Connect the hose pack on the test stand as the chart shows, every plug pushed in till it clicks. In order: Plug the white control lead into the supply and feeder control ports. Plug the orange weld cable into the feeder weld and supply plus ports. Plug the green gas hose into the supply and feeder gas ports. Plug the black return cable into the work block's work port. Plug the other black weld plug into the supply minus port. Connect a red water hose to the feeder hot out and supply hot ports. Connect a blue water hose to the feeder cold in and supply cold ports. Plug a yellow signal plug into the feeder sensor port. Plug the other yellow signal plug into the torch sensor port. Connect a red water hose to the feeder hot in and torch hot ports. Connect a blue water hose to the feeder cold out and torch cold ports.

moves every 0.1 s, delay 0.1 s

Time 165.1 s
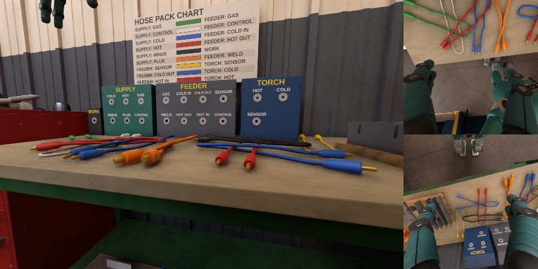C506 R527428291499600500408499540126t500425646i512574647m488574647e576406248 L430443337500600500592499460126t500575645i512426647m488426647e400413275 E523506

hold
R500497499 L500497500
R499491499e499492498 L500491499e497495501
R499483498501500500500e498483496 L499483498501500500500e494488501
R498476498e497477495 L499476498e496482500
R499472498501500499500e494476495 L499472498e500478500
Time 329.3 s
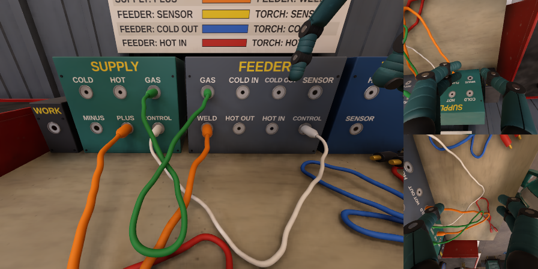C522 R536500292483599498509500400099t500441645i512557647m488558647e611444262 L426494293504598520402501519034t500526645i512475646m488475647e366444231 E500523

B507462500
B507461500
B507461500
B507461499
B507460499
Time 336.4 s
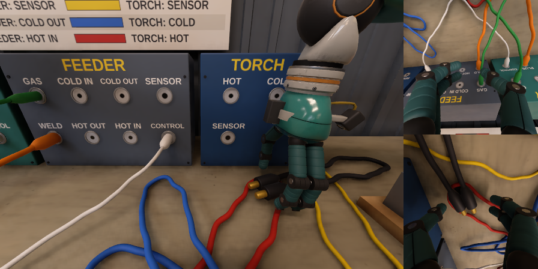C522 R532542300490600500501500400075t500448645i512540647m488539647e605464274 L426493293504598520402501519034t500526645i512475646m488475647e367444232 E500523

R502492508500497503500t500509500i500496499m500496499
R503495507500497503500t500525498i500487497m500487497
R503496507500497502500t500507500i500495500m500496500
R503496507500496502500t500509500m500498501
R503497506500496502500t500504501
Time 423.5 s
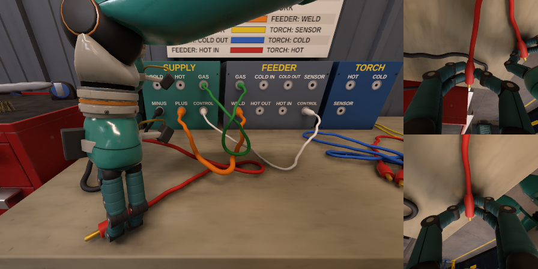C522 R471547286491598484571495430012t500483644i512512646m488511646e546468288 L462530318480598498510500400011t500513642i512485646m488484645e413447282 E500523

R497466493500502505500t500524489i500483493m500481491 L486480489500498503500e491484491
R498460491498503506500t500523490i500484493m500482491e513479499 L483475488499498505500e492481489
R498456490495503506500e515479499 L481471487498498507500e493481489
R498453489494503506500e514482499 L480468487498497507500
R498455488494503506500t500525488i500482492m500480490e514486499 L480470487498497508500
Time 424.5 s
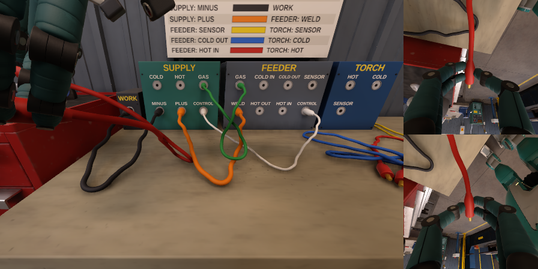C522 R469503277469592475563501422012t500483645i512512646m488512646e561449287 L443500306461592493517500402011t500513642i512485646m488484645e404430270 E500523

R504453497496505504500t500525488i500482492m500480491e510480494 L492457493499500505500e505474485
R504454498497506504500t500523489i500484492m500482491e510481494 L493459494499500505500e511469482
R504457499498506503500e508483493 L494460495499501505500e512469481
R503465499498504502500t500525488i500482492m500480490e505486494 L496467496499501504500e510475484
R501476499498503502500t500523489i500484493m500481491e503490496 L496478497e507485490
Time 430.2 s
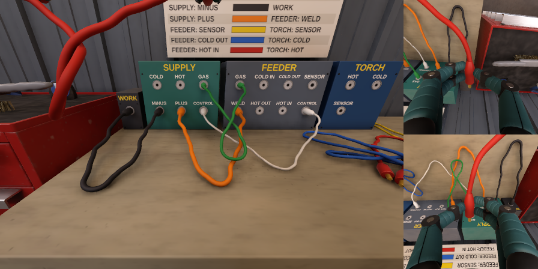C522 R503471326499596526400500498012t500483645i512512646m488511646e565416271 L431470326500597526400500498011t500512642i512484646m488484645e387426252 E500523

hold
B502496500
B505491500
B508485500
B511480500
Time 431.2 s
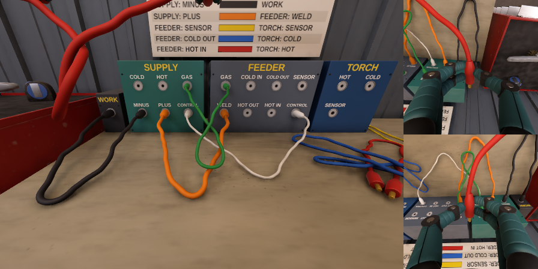C522 R503471326499596526400500498012t500483645i512512646m488511646e566416271 L431471326500597526400500498011t500512642i512484646m488484645e387426252 E500523

B520464500
B520464500
B520465500
B519467500
B517470500
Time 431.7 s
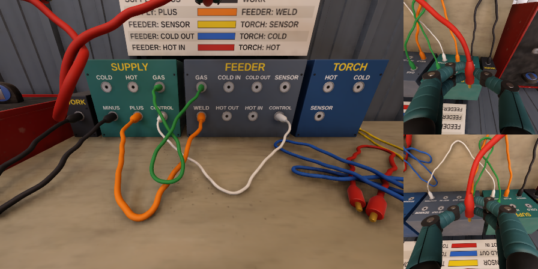C522 R503471326499596526400500498012t500483645i512512646m488511646e565416271 L431471326500597526400500498011t500512642i512484646m488484645e387426252 E500523

B515473500
B512477500
B509482500
B507488500
B504494500
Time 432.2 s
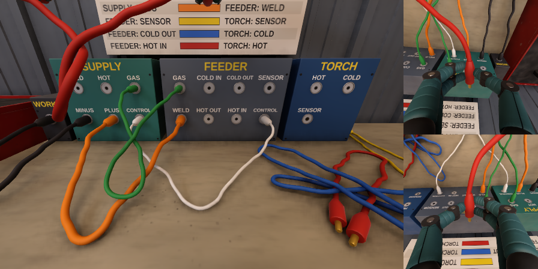C523 R503471326499597526400500497012t500483645i512512646m488511646e565416270 L431471326500597526400500498011t500512642i512484646m488484645e387425252 E500523

R498500500499500499500
hold
hold
hold
hold
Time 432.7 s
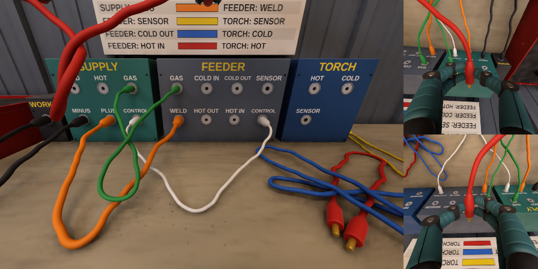C522 R503471326500597525400500498012t500483645i512512646m488511646e565416271 L431471326500597526400500498011t500512642i512484646m488484645e387426252 E500523

hold
hold
hold
hold
hold
R501509505 L500509505
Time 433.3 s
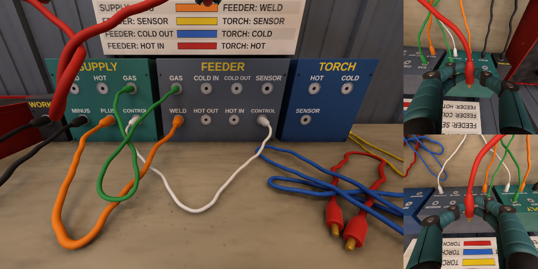C522 R503471326500597525400500498012t500483645i512512646m488511646e565416271 L431471326500597526400500498011t500512642i512484646m488484645e387426252 E500523

R502519511 L499518509
R503533514499500500500 L499527512499500500500
R503541514498499500500 L499531512498500500500
R503549511497499500500e499521513 L499533510497501500500
R502551509497500500500e497522513 L499532508497501500500
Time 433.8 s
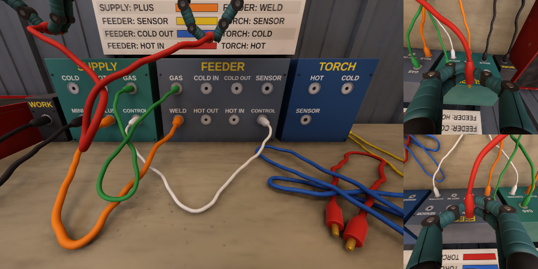C522 R504486332499597523400500497012t500483645i512512646m488511646e565423275 L431483331500597523400500498011t500512642i512484646m488484645e387429256 E500523

R501552506496500500500e496524513 L500530505496500500500
R501554505495500499500e496529514 L500531504495500500500
R502553505495499500500e495529513 L500529504495501500500
R501553505495499500500i500474486m500477489e494530512 L500529504495501500500
R500547509496500500500e490530511 L500527508496500500500i500523489
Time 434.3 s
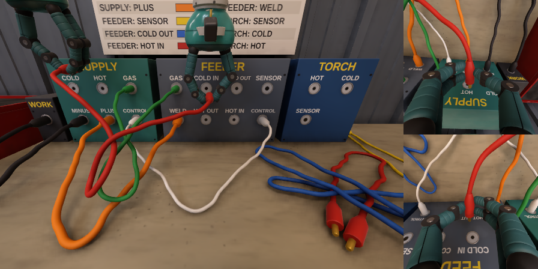C522 R505515335500599515400500497012t500483645i512512646m488511646e563437283 L431500333500599515400500498011t500512642i512484646m488484645e389435262 E500523

R498542513497500500500 L501526513497500500500
R497528517 L502519517
R497517516 L503513517e513506513
R498506510 L502506510
L501501503
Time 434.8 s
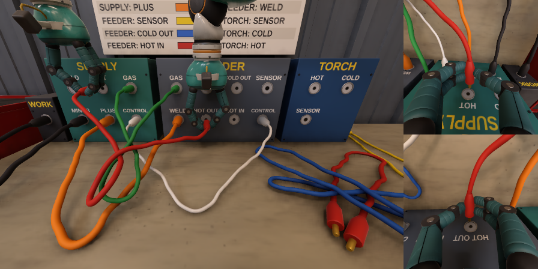C522 R504531342500599511400500498012t500483645i512512646m488511646e556452287 L432511341499599512400500498011t500512642i512484646m488484645e395441269 E500523

R500501500
hold
hold
hold
hold
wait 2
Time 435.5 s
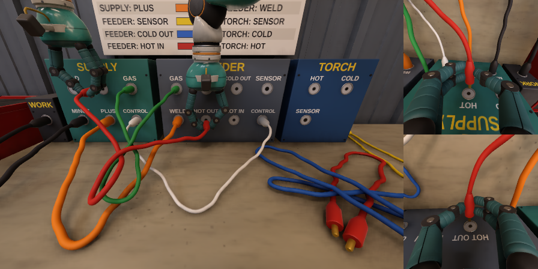C522 R503532342500599511400500498012t500483645i512512646m488511646e556453287 L432511341499599512400500498011t500512642i512484646m488484645e395441270 E500523

R500500506498498499500 L499499504497502499500
R500500511495496499500 L499499507495504499500
R500502511 L499500509495505500500
R501501509 L500499508496505500500t500477488
R500500507 L500498507
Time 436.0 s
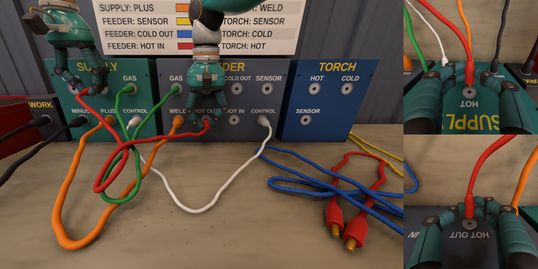C522 R504532346500600506400500495012t500483645i512512646m488511646e552457287 L432511344500600506400500503011t500512642i512484646m488484645e399442272 E500523

R500500506 L500499506499501500500
R500501505500499500500 L499500506
R500500505 L500500507
L500500506
L500500505
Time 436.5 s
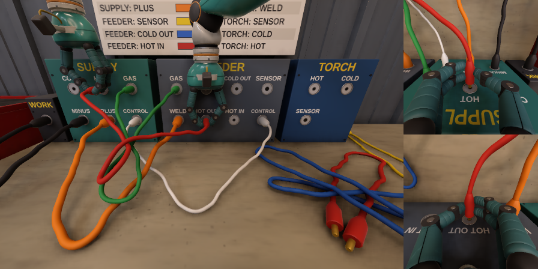C522 R504532349500600506400500494012t500483645i512512646m488511646e549459288 L432511347501600505400500505011t500513642i512484646m488485645e402444275 E500523

hold
L500500502
hold
hold
R500500505 L500500505
R500500508 L500500508501501500500
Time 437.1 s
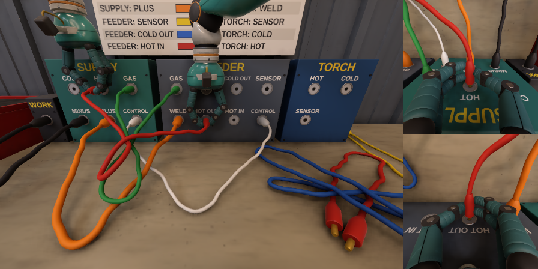C522 R504532349500600506400500494012t500483645i512512646m488511646e548459288 L432511348501600505400500505011t500513642i512484646m488485645e403445276 E500523

R500500510502500500500 L499500510
R500500510 L499500510502500500500
R500500512502499500500 L500500511503500500500
R500500513 L499500513
R501500513i500475488m500476488 L499500513
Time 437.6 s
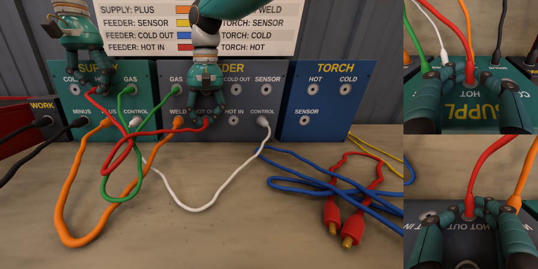C522 R503532352500600507400500494012t500483645i512512646m488511646e545462288 L432510351500600507400500505011t500513642i512484646m488485645e405446278 E500523

hold
R500500509 L500500509t500474485i500524488m500522490
hold
R500500508 L500500508
R500500505 L500500504
R500500501t500525487i500481491m500482491 L500500500t500480490i500518492m500517493
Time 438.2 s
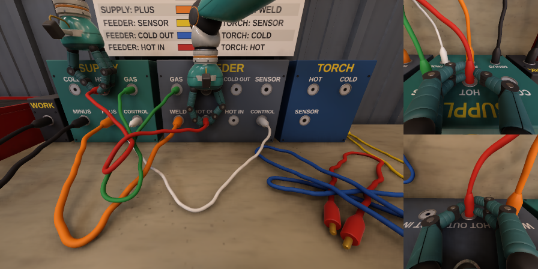C522 R504532353500600507400501494012t500483645i512512646m488511646e544463288 L432511352500600507400500505011t500512642i512484646m488484645e406446279 E500523

Rt500509497i500493498m500493498 L500500500501500499500t500493497i500506498m500506498
R500500502501500500500t500499500i500501500m500501500 L500500501t500501500i500499500m500499500
R501499502t500498500i500502500m500502500 L500500502t500502500i500498500m500498500
R501497502t500497500i500503500m500503500 L501498501t500500499i500501500m500501500
R501490499t500496500i500503500m500504500 L500491498t500501500i500500499m500500499e500492498
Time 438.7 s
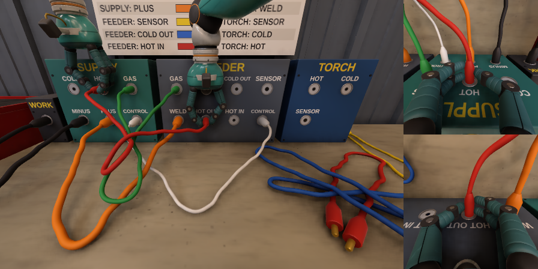C522 R504532352500600509400500494016t500481645i512515647m488513646e547461288 L432510351501600508400501505015t500514643i512481647m488482646e404446277 E500523

R502481493500502500500t500493500i500509500m500510500 L500483494t500506501i500494500m500495500
R509478483500510500500t500496500e523470498 L499477484t500509502i500493499
R519482474501521500500t500499500i500506500m500506500e534464496 L498476473501501500500t500509502i500494500m500494501
R530491466501533500500i500502500m500503500e542464492 L496481459503503500500t500506502m500496501
R536498462501541500500e542468489 L495487448503504500500t500504501
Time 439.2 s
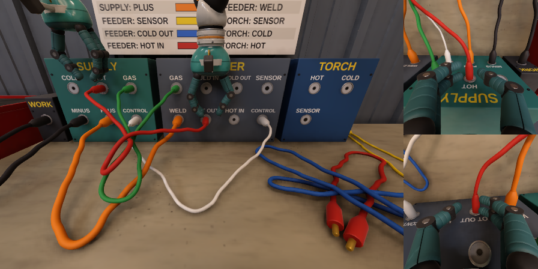C522 R508523346501600510400501510031t500475645i512524647m488522646e556449287 L431501344501600509400500506028t500522644i512476646m488478646e399439271 E500523

R539504460500545500500e537472488 L494492442503504500500
R540504460500545499500e533474486 L493493440503504499500
R540503460501545499500e530476484 L493493441503504499500
R540503460501546499500e527478483 L494492443503504499500
R540504460500546499500e525480482 L495493450502504500500
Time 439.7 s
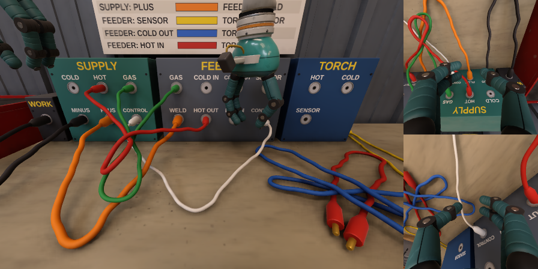C522 R528524324509599508438499578031t500476645i512524647m488524646e576433279 L428496314503599516401500513033t500526645i512475646m488476646e378434247 E500523

R541505460499546498500 L496495458501503500500
R540502462500546498500 L497496470501502500500
R540504461499546498500e535496481 L497498479
R540504461499545499500e546506478 L499498489500501499500
R541504461499545499500e548509474
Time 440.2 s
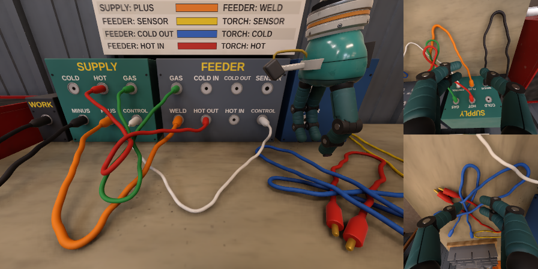C522 R550526302514599498518500598031t500476645i512524647m488524646e592426269 L426493294504598520402500518033t500526645i512475646m488476646e370437231 E500523

R541504461499545498500e549512469
R540507461499544498500e549520466
R537513464499536499500e544521465
R532519469499526499500e536523469
R522519478499515499500
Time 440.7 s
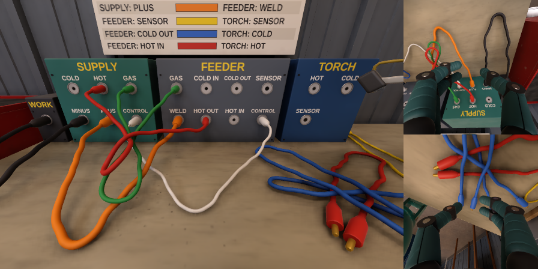C522 R571530281509599487583500556031t500476645i512524647m488524646e618434252 L426493293505598520402501519033t500526645i512475646m488476646e369437230 E500523

R514515486499507500500
R506509493
hold
hold
R500500501
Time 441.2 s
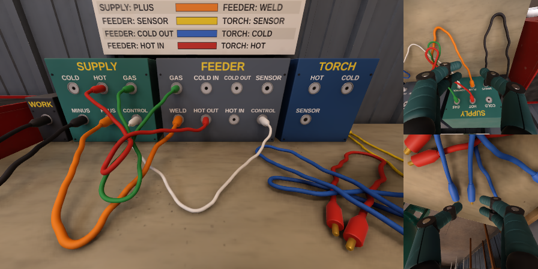C522 R578537274507599484590501544031t500476645i512524647m488524646e625440245 L426493293505598520402501519033t500526645i512475646m488476646e369437230 E500523

hold
hold
R501504500507500500500t500502500i500498500m500499500
R502510500514501501500t500507498i500494498m500495499
R502516499516501502500t500502499i500497499m500498499
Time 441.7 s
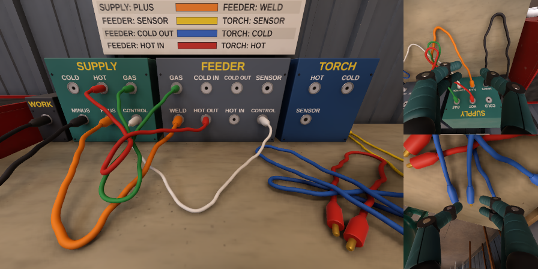C522 R578538274507599491590498544029t500477645i512523647m488523646e625440244 L426493293505598520402501519033t500526645i512475646m488476646e369437230 E500523

R501520499514500502500t500508498i500493498m500493498
R500520500509499502500t500497501i500501501m500501501e505514496
R499518501i500502501e503512503
R500511501
R500505500t500498501
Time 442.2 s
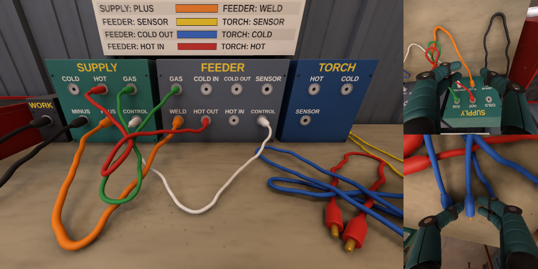C522 R578548275504600508590493543025t500479645i512520646m488521646e629446241 L426493293505598520402501519033t500526645i512475646m488476646e369436230 E500523

Rt500502501i500496500m500496500
Rt500504501m500495500
Ri500495500m500495500
Rt500505500i500495500m500495500
Rt500505500i500495500m500495500
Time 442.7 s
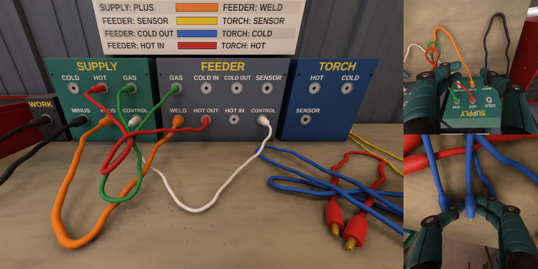C522 R578548275504600508590493543019t500481646i512517646m488517647e629446241 L426493293505598520402501519033t500526645i512475646m488476646e369437230 E500523

Rt500506500i500495500m500495500 L500500500
Rt500506497i500496498m500495498
Rt500519491i500486494m500486494
Rt500530482i500477488m500477488
Rt500533480i500475487m500475487 L500500500
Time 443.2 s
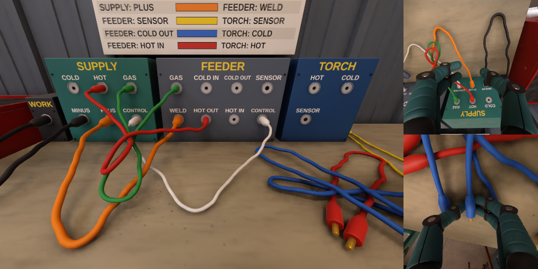C522 R578548275504600508590493543013t500484645i512514646m488514646e629446241 L426493293505598520402501519033t500526645i512475646m488476646e369437230 E500523

Rt500532481i500475487m500475487
hold
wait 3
R500499500
hold
hold
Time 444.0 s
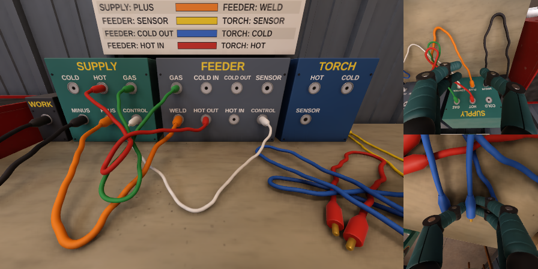C522 R578547275504600508590493543012t500485645i512514646m488514646e629446241 L426493293505598520402501519033t500526645i512475646m488476646e369437230 E500523

hold
R499491502496501498500 L510503498500505501500t500499500i500501500m500501500
R499480505491501495500 L522506497500511501500t500495499i500504499m500504499
R501472510488499494500 L535509496500517500500t500498500i500502500m500501500
R505469514486497494500 L546512494500523500500t500494499i500505499m500505499e515489526
R515471521489493496500 L556514492500528500500t500502501i500499501m500499501e522486534
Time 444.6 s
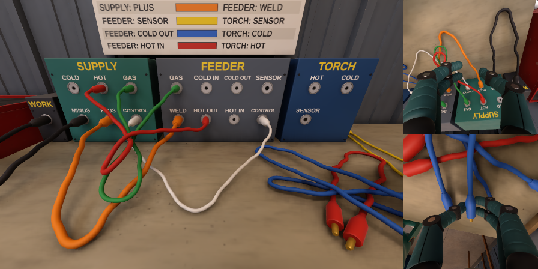C522 R579540277510599497590492543012t500485645i512514646m488514646e626443245 L434495292507598519406500533028t500523645i512478646m488478646e371435235 E500523

R524476527493489499500 L563515491500531500500
R530481530496486501500 L566518490499532500500
R530483533497485501500 L566517490499533500500
R527485534498486501500 L566517491500533500500e547498547
R524487532498487501500 L566517491500533500500e553499544
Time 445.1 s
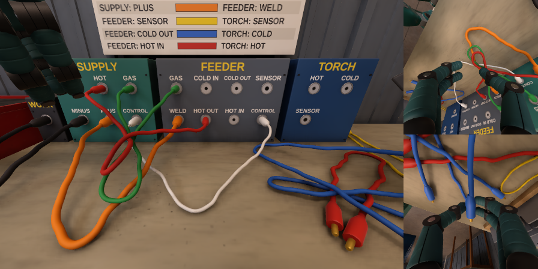C522 R591528291514598486579497561012t500485645i512514646m488514646e624440245 L467504286515598512438500579030t500524646i512477647m488477647e389431258 E500523

R519490526498489500500 L565517490500533500500e556504540
R513493519499492500500 L565517490500532500500e558512537
R506495510500495500500 L566516491500532500500e561515532
L566517490500533500500e564518526
L566517490500533500500e564522520
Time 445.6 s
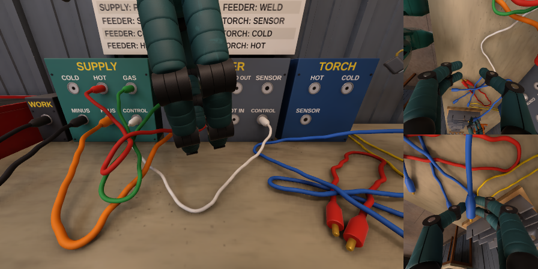C522 R600523303515598486567500574012t500485645i512514646m488514646e623440249 L503513281518598501495500600030t500525646i512477647m488477647e421434279 E500523

R500500500 L566517491500532499500e565523513
L566518491500532499500e566526507
L565517491501532500500e567527499
L565517490501532500500e567528492
L563518491501530500500e566529485
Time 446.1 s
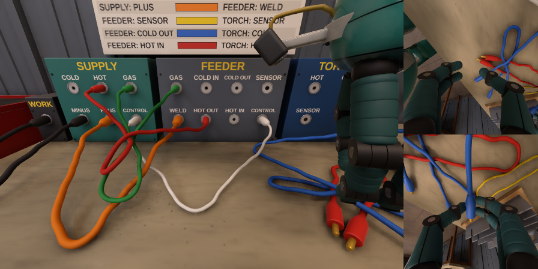C522 R600523303516598486567500574012t500485645i512514646m488514646e622440249 L539523275515598490554501584030t500525646i512477647m488477647e457447285 E500523

L555522492501524500500e558529481
L545523494501517499500e548525479
L531521497501509499500
L519517499501504499500
L509509501
